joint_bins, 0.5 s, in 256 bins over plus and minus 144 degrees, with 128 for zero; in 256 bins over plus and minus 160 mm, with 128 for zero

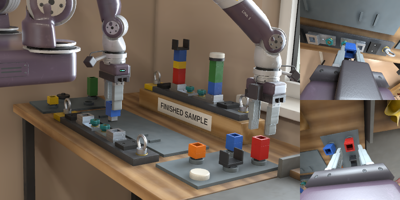R joints 24 64 10 58 0 48 -23, 546 -403 108, 0 0 -100, -1 -100 0, 48. L joints -42 28 36 100 -2 16 42, 318 -37 114, 0 1 -100, -2 -100 -1, 32. Torso joints 768. Base. Camera -398 -1258 448, 56 80 -22, 83 -56 4

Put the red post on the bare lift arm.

128 128 128 128 128 128 128 131 123 131 127 124 128 130 134 0 128 128 128 128
